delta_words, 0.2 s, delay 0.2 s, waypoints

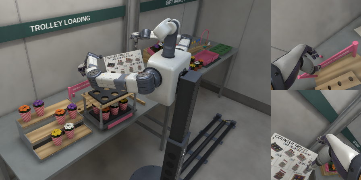R 22 706 1908, -20 90 38, -43 -43 80, 96, tips 15 -12 123, 21 106 124, 4 106 125, -13 107 122, -28 104 102. L -348 888 1598, 0 100 0, 74 0 -67, 29, tips 15 -24 125, 24 -69 126, 6 -69 126, -10 -40 66, -21 -39 59. Base. Camera 1132, 3 53 85, 100 -6 0

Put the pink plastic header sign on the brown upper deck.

R right 0 L left 1 down 8 tipaway 0 close 5t500498500i500501499m500501499r500500500l500500500 B500499500
